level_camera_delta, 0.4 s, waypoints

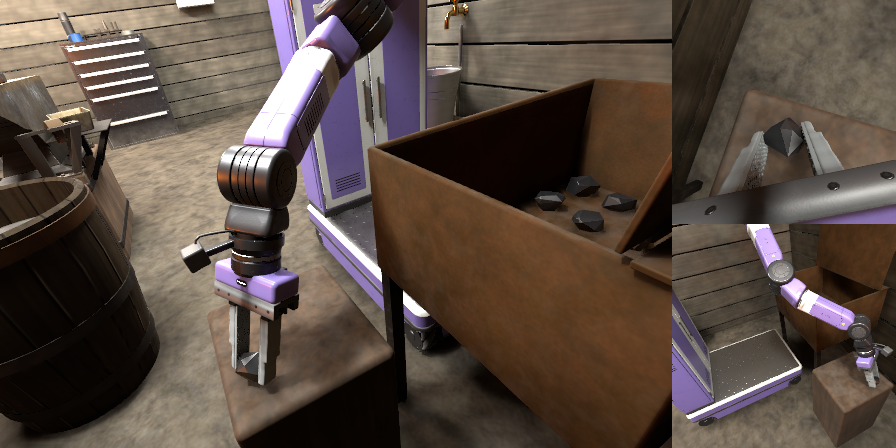R -169 393 301, -20 93 -32, -84 0 55, 42. Camera 406, -7 51 85, 99 13 0

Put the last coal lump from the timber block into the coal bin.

R499445500500502500490
